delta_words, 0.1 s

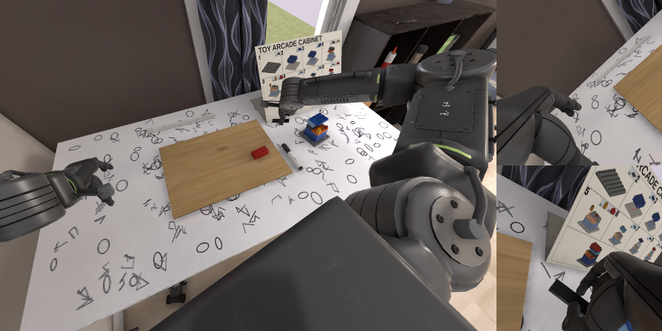R 127 473 543, 0 100 -1, 17 1 99, 5, tips 16 25 91, 15 49 92, 5 38 54, -8 35 48, -18 35 44. L -335 382 216, -7 99 16, 39 17 -90, 81, tips 12 8 104, 20 -86 105, 5 -87 105, -9 -34 55, -18 -33 50. Base. Head -33 55. Camera 1287, 0 82 58, 100 0 0

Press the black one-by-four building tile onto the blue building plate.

R right 19 up 6 away 4 ccw 10 close 5t500504498i500495497m500500500r500499500l500500500 L right 0t500500500i500501500m500500500r500500500l500500500 B500500500
